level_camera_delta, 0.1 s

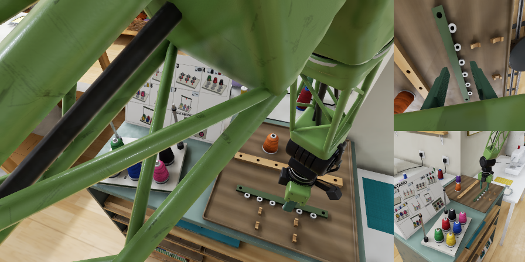R 226 640 311, 0 100 0, -36 0 -93, 46. Camera 683, -4 73 68, 100 6 0

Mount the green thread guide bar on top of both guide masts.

R500517501500500500500
